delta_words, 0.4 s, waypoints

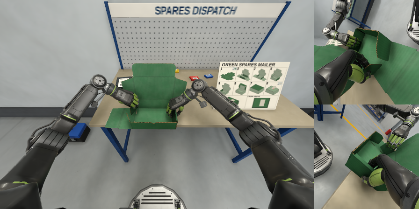R 102 495 398, -3 100 -1, -99 -3 -14, 14, tips 15 33 124, 21 63 125, 4 61 125, -12 57 122, -27 59 109. L -158 465 447, 16 93 34, -94 4 34, 17, tips 16 -36 122, 21 -66 125, 4 -69 125, -13 -70 121, -27 -72 110. Base. Head 0 45. Camera 532, 0 71 70, 100 0 0

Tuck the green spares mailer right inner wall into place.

R right 0 tipaway 0 close 2t500502499i500499499m500500500r500499500l500500500 L right 1 down 4 tipaway 0 open 12t499508503i500499501m500502501r500503500l500503500 B500500500
